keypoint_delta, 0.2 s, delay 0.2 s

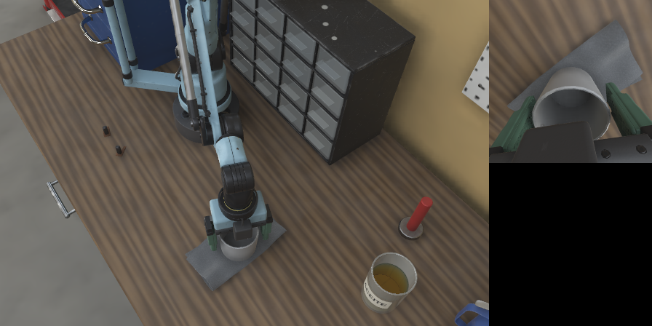R -8 892 438, 0 100 0, -97 0 -23, 94. Camera 934, 0 82 57, 100 0 0

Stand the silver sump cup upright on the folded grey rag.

R500458500
